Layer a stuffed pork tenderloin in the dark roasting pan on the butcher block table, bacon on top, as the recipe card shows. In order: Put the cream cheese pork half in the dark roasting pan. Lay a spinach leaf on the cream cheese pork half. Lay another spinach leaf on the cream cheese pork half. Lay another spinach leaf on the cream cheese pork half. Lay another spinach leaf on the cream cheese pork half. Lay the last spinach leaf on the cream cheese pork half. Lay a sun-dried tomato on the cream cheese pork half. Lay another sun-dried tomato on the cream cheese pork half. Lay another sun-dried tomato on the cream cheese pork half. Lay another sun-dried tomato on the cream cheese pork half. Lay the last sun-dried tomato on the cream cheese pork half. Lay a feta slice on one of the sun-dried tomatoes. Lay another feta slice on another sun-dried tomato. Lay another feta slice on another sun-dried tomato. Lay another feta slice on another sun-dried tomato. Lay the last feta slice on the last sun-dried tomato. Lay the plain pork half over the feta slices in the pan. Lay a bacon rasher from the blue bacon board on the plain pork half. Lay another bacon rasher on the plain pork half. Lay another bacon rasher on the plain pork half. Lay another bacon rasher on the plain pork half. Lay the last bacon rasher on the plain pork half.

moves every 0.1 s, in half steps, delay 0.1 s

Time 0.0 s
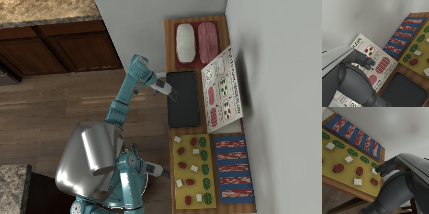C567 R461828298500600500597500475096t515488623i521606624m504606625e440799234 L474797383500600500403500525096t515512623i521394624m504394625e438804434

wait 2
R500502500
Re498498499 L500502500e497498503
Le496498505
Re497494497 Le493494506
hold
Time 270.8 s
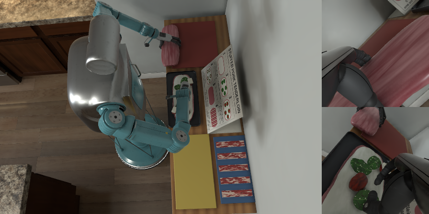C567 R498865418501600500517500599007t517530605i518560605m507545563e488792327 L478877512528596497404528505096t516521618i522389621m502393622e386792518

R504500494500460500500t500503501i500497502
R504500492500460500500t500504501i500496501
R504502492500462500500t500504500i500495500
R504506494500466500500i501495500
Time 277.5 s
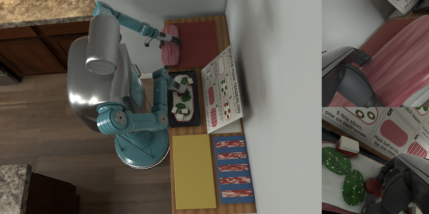C567 R491872422500600500593500463019t517523606i517570607m506544574e462816358 L478877512528596497404528505096t516521618i522389621m502393622e386792518

Rt500502500i500498500
Rt500500499
Rt500502499i501498499m500500498
Rt500504498i501495498m500500497
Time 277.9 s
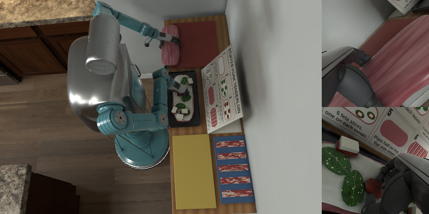C567 R491872422500600500593500463018t517523606i517568608m506544574e462816358 L478877512528596497404528505096t516521618i522389621m502393622e386792518

Rt500504499m500500497
R500496500t500505499i500494498m500500497
R500490500i501494498m500500497
R500482498500498500500t500505498m500500497
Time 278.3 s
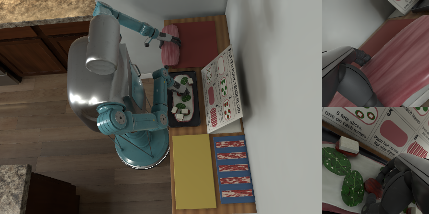C567 R491871422500600500593500463016t517524607i517568607m506544570e462816358 L478877512528596497404528505096t516521618i522389621m502393622e386792518

R502478496500492500500i501494498m500500497
R504482496500482500500
R504490496500470500500m501500497e526492468
R504496496500462500500
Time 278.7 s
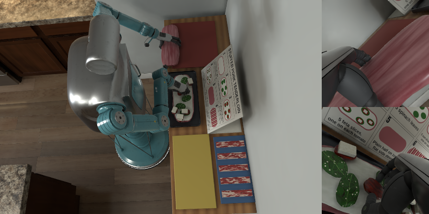C567 R492867421500600500597500475016t517525606i517568608m506544566e465815354 L478877512528596497404528505096t516521618i522389621m502393622e386792518

R506498494500460500500m500500497
R506498494500462500500
R506500494500462500500
R506500494500460500500m500501499
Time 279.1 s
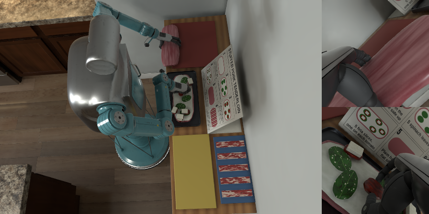C567 R493867420501600500600499504016t517525606i517568608m506544563e470813346 L478877512528596497404528505096t516521618i522389621m502393622e386792518

R504500494500460502500
R504500494500462502500e525480462
R506500494502462500500
R506500496502462500500
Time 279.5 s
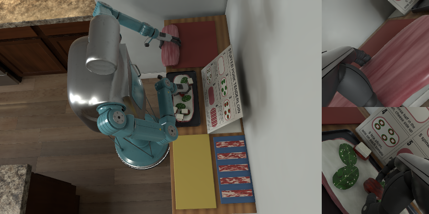C567 R494867419500600500595500532016t517525606i517568608m506545563e475809338 L478877512528596497404528505096t516521618i522389621m502394622e386792518

R506500496500462500500
R506500494500460500500
R506500492500460500500e524472470
R506498494500462502500e524470474
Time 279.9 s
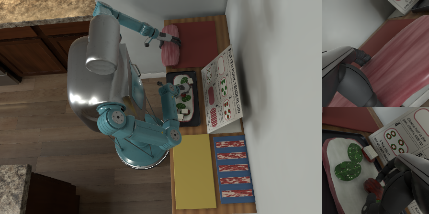C567 R495867418501600500581500558016t517525606i517568608m506545563e479804331 L478877512528596497404528505096t516521618i522389621m502393622e386792518

R506498496500462502500
R506500494502462500500
R506500494502462500500
R506500494500462500500
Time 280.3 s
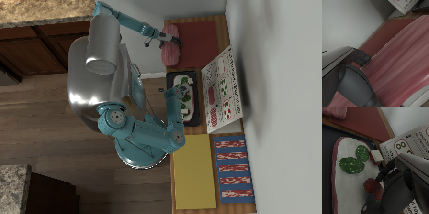C567 R496867417500600500565500576016t517525606i517568608m506545563e482800328 L478877512528596497404528505096t516521618i522389621m502393622e385792518

R506500494500460500500e528458494
R506500494500460502500
R506500494500462502500
R504500494500462500500
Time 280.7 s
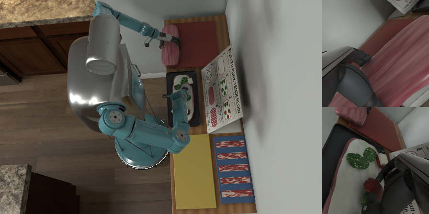C567 R498867416500600500536500593016t517525606i517568608m506545563e489790326 L478877512528596497404528505096t516521618i522389621m502394622e385792518

R504500494500460500500
R504498496500460502500
R504498496500460502500
R504500494500464500500e525428552
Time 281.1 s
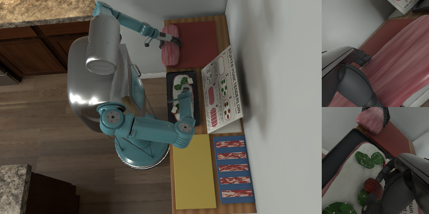C567 R499867415500600500507500600016t517525606i517568608m506545563e495777333 L478877512528596497404528505096t516521618i522389621m502394622e385792518

R508500494500470500500e512462532
R506498496500474500500e496512496
R502498496500470500500
R502502494500464502500
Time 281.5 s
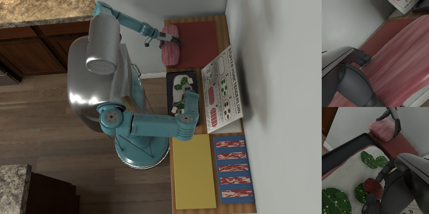C567 R500867414500600500486500599016t517525606i517568608m506545563e495776334 L478877512528596497404528505096t516521618i522389621m502394622e386792518

R502506494500468502500
R502512496500478500500
R502512498500488498500
hold
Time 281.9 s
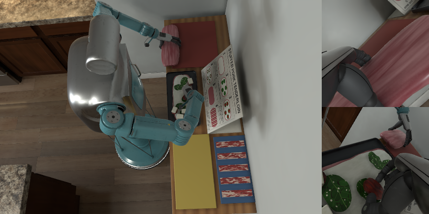C567 R501869413500600500469500595016t517525606i517568608m506545563e492784333 L478877512528596497404528505096t516521618i522389621m502394622e386792518

hold
R500502498
R500506498
R502508498
R500508500
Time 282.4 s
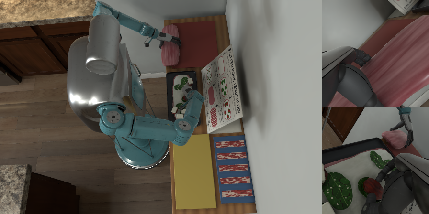C567 R501870413500600500469500595016t517525606i517568608m506545563e492785334 L478877512528596497404528505096t516521618i522389621m502394622e386792518

R500506500
R500504500
hold
hold
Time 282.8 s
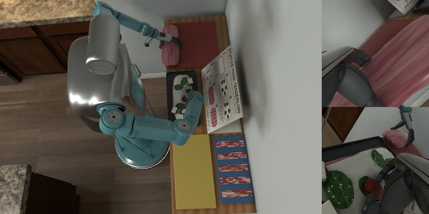C567 R501871413500600500469500595016t517525606i517568608m506545563e492785334 L478877512528596497404528505096t516521618i522389621m502394622e386792518

Rt501503499i501495498
Rt500501500i500498500
Rt500499500i500501500
hold
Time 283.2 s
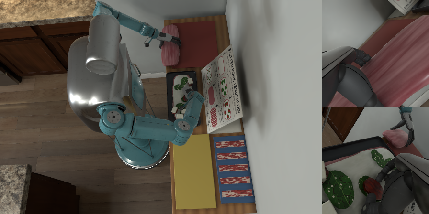C567 R501871413500600500469500595017t517525607i517568608m506545563e492785334 L478877512528596497404528505096t516521618i522389621m502394622e386792518

Rt500497500i500502500
Rt499497500i499503500
Rt499494500i499506500m500500502
Rt499496500m500499506
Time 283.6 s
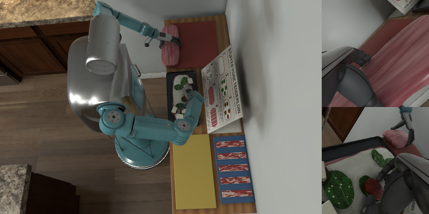C567 R501871413500600500469500595023t517521607i517572608m506545563e492785334 L478877512528596497404528505096t516521618i522389621m502394622e386792518

hold
Rm500500506
Rm500500506
hold
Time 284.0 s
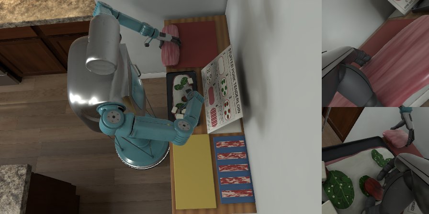C567 R501871413500600500469500595026t516518607i516575608m506544571e492785334 L478877512528596497404528505096t516521618i522389621m502394622e386792518

R500498500
R500486500m500500501
R500470498
R498456494500502500500
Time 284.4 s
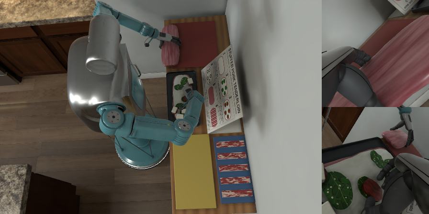C567 R501868413500600500469500595026t516518607i516575608m506544574e492783333 L478877512528596497404528505096t516521618i522389621m502394622e386792518

R494450488500506500500e516452478
R488466468500518500500e515446466
R485488450500532500500e511444458
R481498440500536502500e505454454
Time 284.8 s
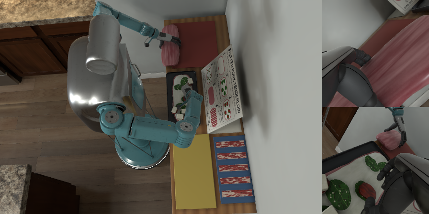C567 R499861407501600500482500598026t516518607i516575608m506544574e495772326 L478877512528596497404528505096t516521618i522389621m502394622e386792518

R477498442500534502500e491486438
R475500442500536502500e469530412
R479502440500538502500e450554397
R481500438500538500500e441554405
